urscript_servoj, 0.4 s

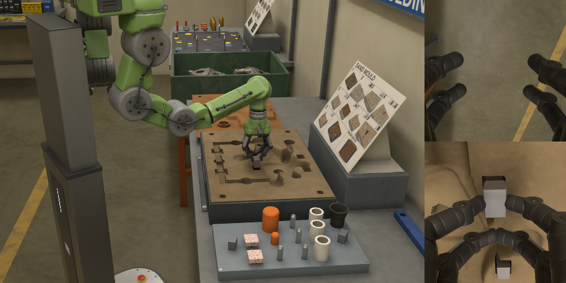R joints 4 -20 68 57 131 133 -24, 473 -226 125, 0 0 -100, -87 49 0, 15, tips 18 -15 145, 18 16 145, -18 5 141, -18 -4 141. L joints 72 -26 81 58 61 -149 -29, 201 561 195, 0 0 -100, -95 32 0, 63, tips 18 39 147, 18 -39 147, -18 -39 147, -18 39 147. Torso joints 792. Base. Camera -475 -1366 891, 50 75 -43, 83 -56 0
servoj([0.0741, -0.3558, 1.1851, 0.9994, 2.2899, 2.3133, -0.4170]) # right
rq_move(225) # right
set_thumb([0.018, -0.015, 0.145]) # right
set_index([0.018, 0.016, 0.145]) # right
set_middle([-0.018, 0.005, 0.141]) # right
set_ring([-0.018, -0.004, 0.141]) # right
servoj([1.2517, -0.4452, 1.4080, 1.0139, 1.0623, -2.5962, -0.5143]) # left
rq_move(128) # left
set_thumb([0.018, 0.039, 0.147]) # left
set_index([0.018, -0.039, 0.147]) # left
set_middle([-0.018, -0.039, 0.147]) # left
set_ring([-0.018, 0.039, 0.147]) # left
set_torso([0.792])
set_base([0.000, 0.000, 0.0000])

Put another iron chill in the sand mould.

servoj([0.0793, -0.3759, 1.1561, 1.0438, 2.3298, 2.2637, -0.3876]) # right
rq_move(255) # right
set_thumb([0.018, 0.018, 0.125]) # right
set_index([0.018, -0.031, 0.112]) # right
set_middle([-0.018, -0.029, 0.116]) # right
set_ring([-0.018, 0.029, 0.116]) # right
set_index([0.018, -0.040, 0.147]) # left
set_base([0.000, 0.000, 0.0001])
